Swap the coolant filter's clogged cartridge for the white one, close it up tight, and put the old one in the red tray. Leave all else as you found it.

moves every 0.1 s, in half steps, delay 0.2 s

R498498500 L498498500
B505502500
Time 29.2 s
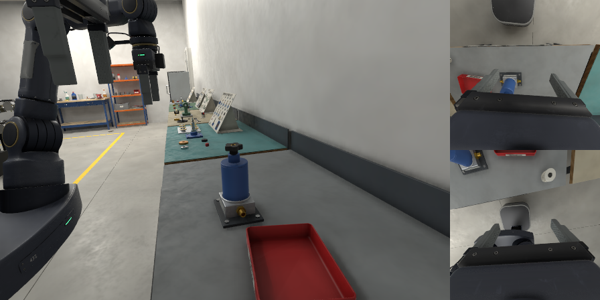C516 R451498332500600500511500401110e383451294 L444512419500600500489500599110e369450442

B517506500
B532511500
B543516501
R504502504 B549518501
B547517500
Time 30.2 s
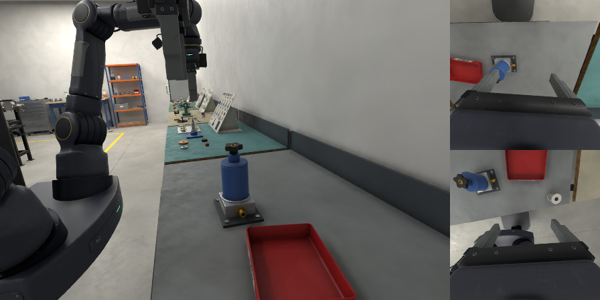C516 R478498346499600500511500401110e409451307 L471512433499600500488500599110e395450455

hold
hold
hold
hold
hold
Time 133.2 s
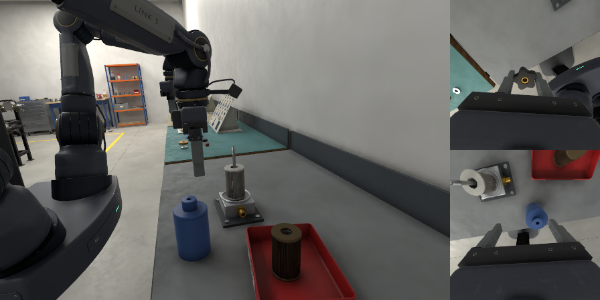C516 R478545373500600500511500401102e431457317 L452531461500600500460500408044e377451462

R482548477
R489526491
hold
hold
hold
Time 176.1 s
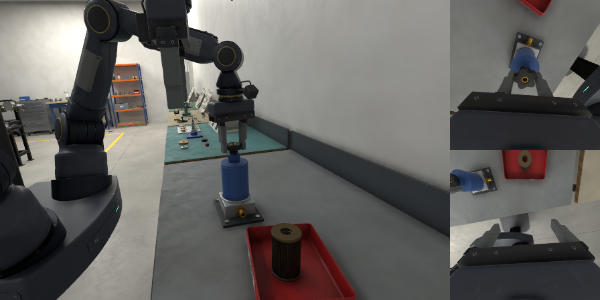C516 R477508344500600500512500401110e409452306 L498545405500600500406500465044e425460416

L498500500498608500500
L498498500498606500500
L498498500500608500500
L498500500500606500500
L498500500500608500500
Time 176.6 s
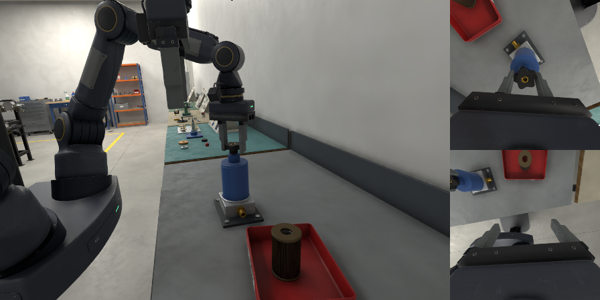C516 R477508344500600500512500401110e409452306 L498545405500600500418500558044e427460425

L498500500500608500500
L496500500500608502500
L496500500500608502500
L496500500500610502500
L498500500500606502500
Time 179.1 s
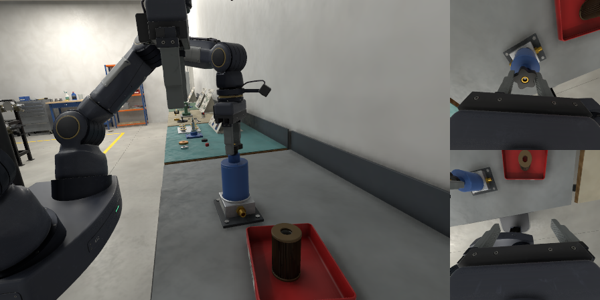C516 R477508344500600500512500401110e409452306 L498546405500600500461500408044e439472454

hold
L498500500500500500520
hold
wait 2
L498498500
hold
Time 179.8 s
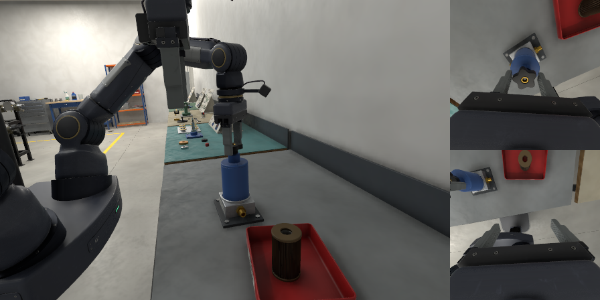C516 R478508344500600500512500401110e409452306 L498546405500600500460500408063e439472454

L498498500500492500500
L498498500500476500500
L498498500500458500500
L496500502500440500500
L496500500500422498500
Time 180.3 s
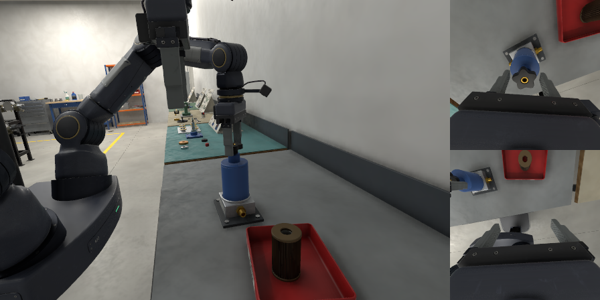C516 R477508344500600500512500401110e409452306 L498546405499600500476500403064e438472453

L498500500500404498500
L498498500500396500500
L498498500500394500500
L498498500500394500500
L498498500500394500500
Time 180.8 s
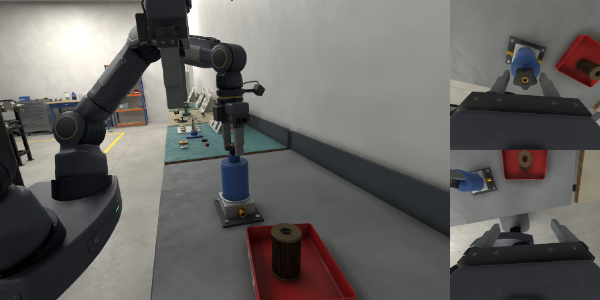C516 R477508344500600500512500401110e409452306 L498546405500600500557500418064e436468449

L498498500500392500500
L498498500500394500500
L498500500500390500500
L498498502500392500500
L498498502500394500500
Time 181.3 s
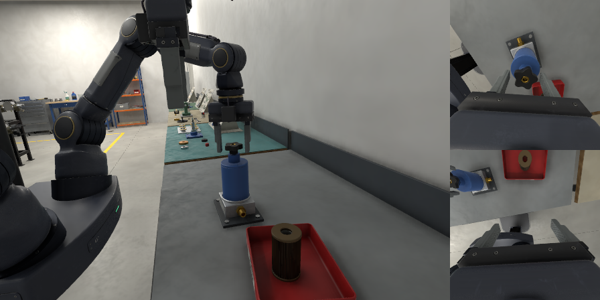C516 R477508344500600500512500401110e409452306 L498546405500600500600500501064e433465443

L498496500500392500500
L498498498500392500500
L496498500500392500500
L496498502500392500500
L498498502500392500500
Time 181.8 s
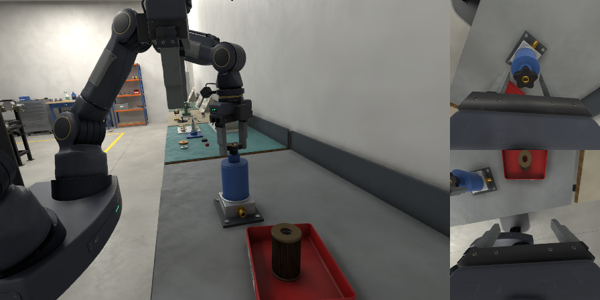C516 R477508344500600500512500401110e409452306 L498546405500600500564500577064e431463438

L500498500500392500500
L498500500500390500500
L498498502500390500500
L496498502500392500500
L498498500500392500500
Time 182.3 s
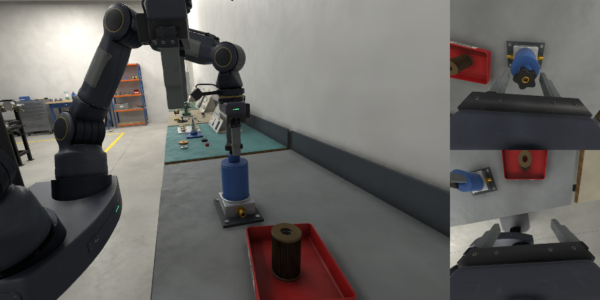C516 R478508344500600500512500401110e409452306 L498546405500600500473500596064e429461432

L498500500500394500500
L498500500500392500500
L498498500500394500500
L498498500500392500500
L498500502500392500500
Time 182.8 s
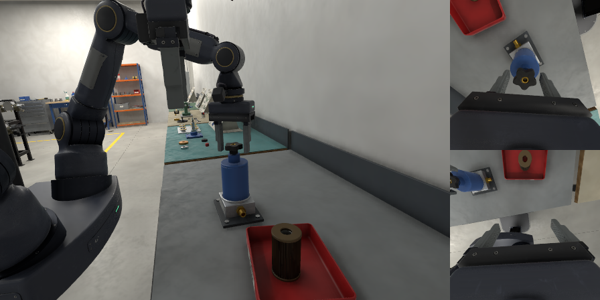C516 R478508344500600500512500401110e409452306 L498546405500600500405500531064e427460424

L496500502500394500500
L496498500500392500500
L496498500500398500500
L498500502502412500500
L498500502502428500500
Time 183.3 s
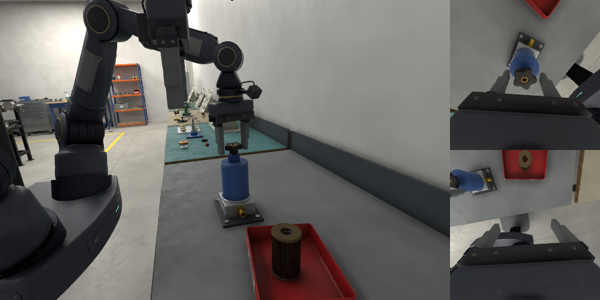C516 R477508344500600500512500401110e409452306 L498546405499600500426499433064e425460414

L498498502500446498500
L498498502500468498500
L498498502500486500500
L498500500500496500500
hold
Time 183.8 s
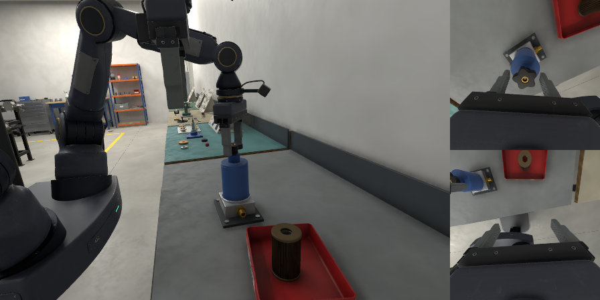C516 R477508344500600500512500401110e409452306 L498546405500600500460500408064e424461410

L498498502500500500460
L498498502500500500460
L498498502500500500460
hold
L498498502500502500460
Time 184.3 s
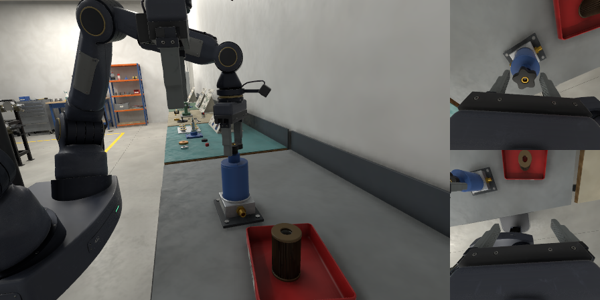C516 R478508344500600500512500401110e409452306 L498546405500600500461500408057e424461410

L498498502500502500460
L498498502500500500490
L498498502500500500490
L498498502500500500490
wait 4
L498500502500516500500
L498500500500534500500
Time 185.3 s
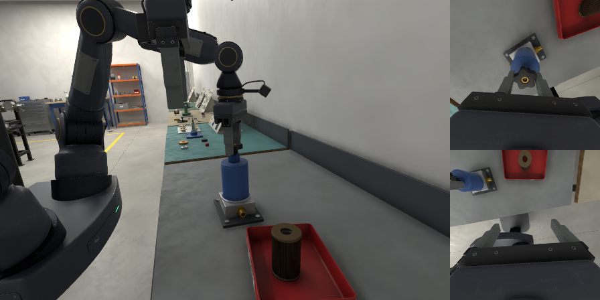C516 R477508344500600500512500401110e409452306 L498546405500600500460500408044e424461410

L498500502500554500500
L498500500500570500500
L498500500500588500500
L498500500500600500500
L498500500500604500500
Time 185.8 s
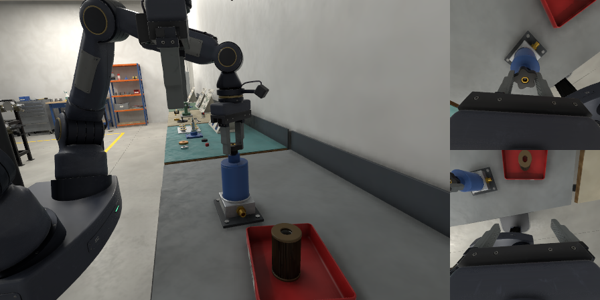C516 R477508344500600500512500401110e409452306 L498546405500600500431500428044e425460414

L498500500500608500500
L498500500500606500500
L498500500500608500500
L498500500500606500500
L498500500500608500500
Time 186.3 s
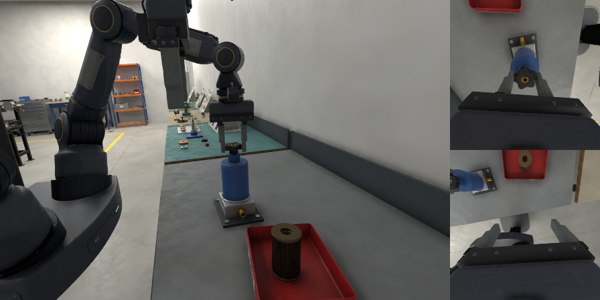C516 R478508344500600500512500401110e409452306 L498546405500600500401500513044e426460422

L498500500500608500500
L498500500500608500500
L498500500500608502500
L498500500500608502500
L498500500500608502500
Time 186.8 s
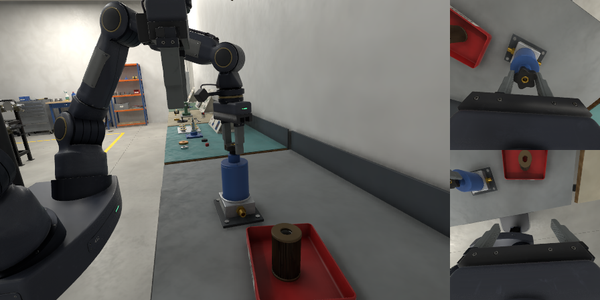C516 R477508344500600500512500401110e409452306 L498546405500600500463500593044e429461431

L498500500500606502500
L496500500500608502500
L496500500500606500500
L496500502500608500500
L498500502500608500500
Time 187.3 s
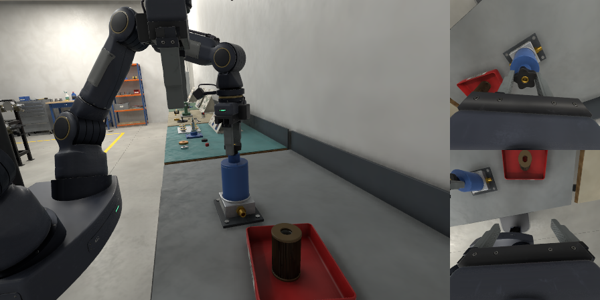C516 R478508344500600500512500401110e409452306 L498546405500600500556500583044e431462438

L498498502500608500500
L498498502500606500500
L498500502500608500500
L498500502500606500500
L498500502500594500500
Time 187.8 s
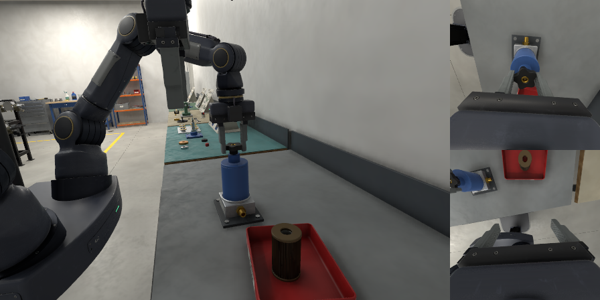C516 R477508344500600500512500401110e409452306 L498546405500600500599500511044e433465443

L498498502500584500500
L498498502500568500500
L498498502500552500500
L498498502500540500500
L498498502500532500500
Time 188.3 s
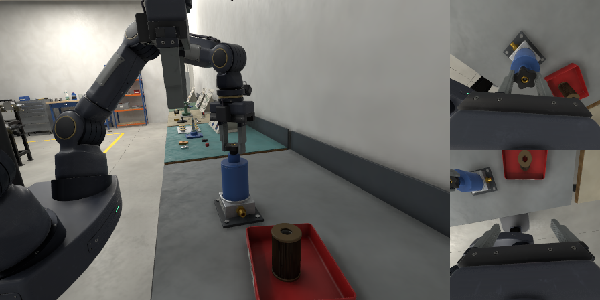C516 R478508344500600500512500401110e409452306 L498546405500600500574500433044e435468448

L498498502500518500500
hold
hold
L498498502500508500500
L498498502500518500500
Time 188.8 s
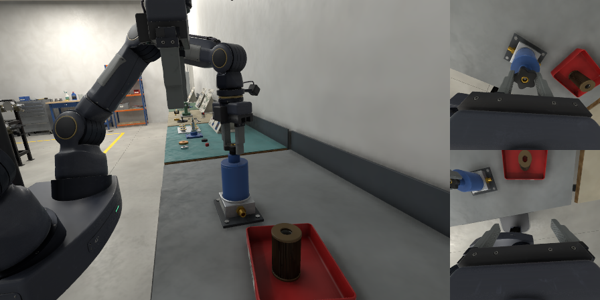C516 R477508344500600500512500401110e409452306 L498546405500600500559500419044e436468449

L498500502500522500500
L498500502500524500500
L498500502500524500500
L496500502500522500500
L496500502500514500500
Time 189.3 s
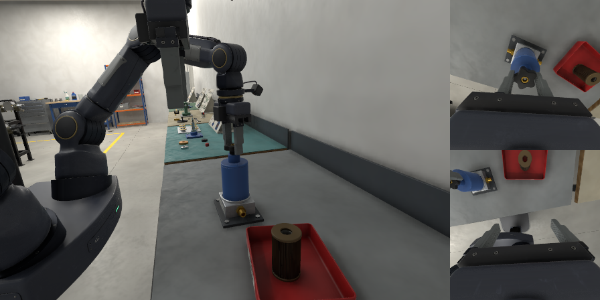C516 R477508344500600500512500401110e409452306 L498546405500600500547500411044e436469450

hold
hold
L496500502500510500500
L498500502500518500500
L498500502500524500500
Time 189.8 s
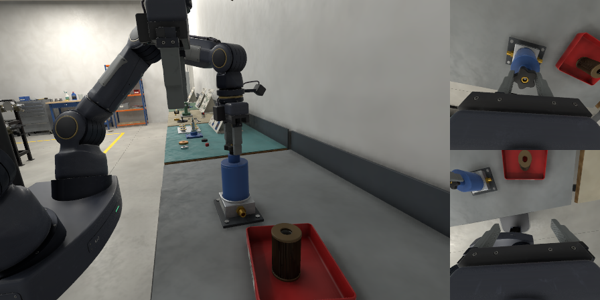C516 R478508344500600500512500401110e409452306 L498546405500600500537500407044e437469451

L498500502500524500500
L498500502500524500500
L498500502500522500500
L498500502500514500500
hold
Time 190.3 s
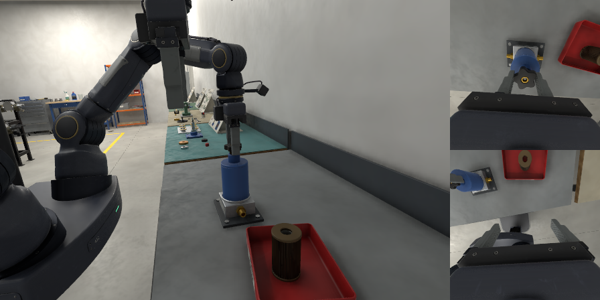C516 R477508344500600500512500401110e409452306 L498546405500600500518500402044e437470452

hold
L498500502500510500500
L498500502500520500500
L498500502500524500500
L498500502500522500500
